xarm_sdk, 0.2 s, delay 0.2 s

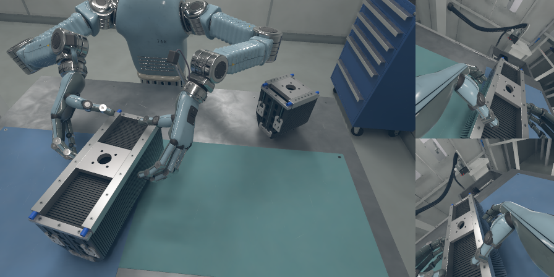R 683 -18 167, 26 87 -42, 80 -44 -41, 108, tips 16 23 126, 25 155 127, 7 155 128, -11 156 122, -28 156 103. L 714 120 167, 0 -88 -47, -90 -21 39, 108, tips 16 -23 126, 25 -155 127, 7 -155 127, -11 -156 122, -28 -156 103. Camera 1103 284 622, -69 -3 -72, -8 100 3
right.set_servo_cartesian([682.9, -17.6, 167.3, -135.2, -54.1, 22.3])
right.set_gripper_position(850)
right.move_thumb(16.1, 22.8, 126.3)
right.move_index(24.8, 155.0, 127.2)
right.move_middle(6.9, 155.1, 127.8)
right.move_ring(-11.4, 155.8, 122.5)
right.move_little(-28.0, 155.8, 103.0)
left.set_servo_cartesian([713.8, 120.2, 167.3, 140.5, -52.6, -43.8])
left.set_gripper_position(850)
left.move_thumb(16.1, -22.8, 126.3)
left.move_index(24.6, -155.2, 127.2)
left.move_middle(6.5, -155.4, 126.9)
left.move_ring(-11.3, -155.9, 122.4)
left.move_little(-27.9, -155.8, 103.1)

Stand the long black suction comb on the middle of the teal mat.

right.set_servo_cartesian([685.6, -0.3, 168.6, -134.6, -54.6, 22.8])
right.move_index(24.7, 154.9, 127.1)
right.move_middle(7.2, 154.4, 127.1)
right.move_little(-28.0, 155.9, 103.0)
left.set_servo_cartesian([709.0, 99.6, 168.1, 139.4, -52.8, -44.6])
left.move_index(24.5, -155.4, 127.1)
left.move_middle(6.5, -155.5, 126.9)
